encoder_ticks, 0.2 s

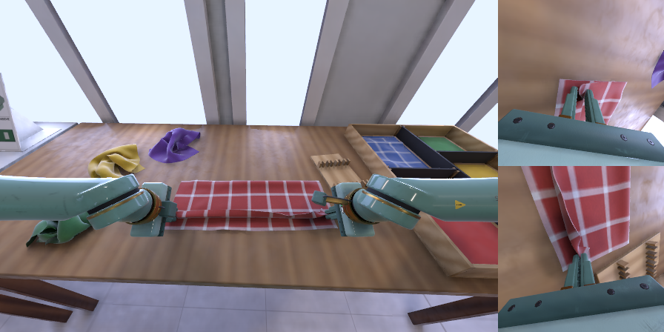R joints 118 58 -116 137 -149 83 -29, 485 -224 20, 44 2 -90, 90 2 44, 2. L joints 114 56 -112 137 -151 87 -28, 485 212 21, 44 -1 -90, 90 0 44, 16. Torso joints 170. Base. Head 0 42. Camera 230 0 428, 74 0 -67, 0 -100 0
3386,2711,734,3605,350,2996,1720,2,3348,2684,777,3605,328,3043,1735,16,170,0,0,2048,2048,2525

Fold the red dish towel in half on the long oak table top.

3390,2714,735,3611,352,3001,1718,16,3353,2685,779,3608,332,3047,1733,16,170,0,0,2048,2049,2526
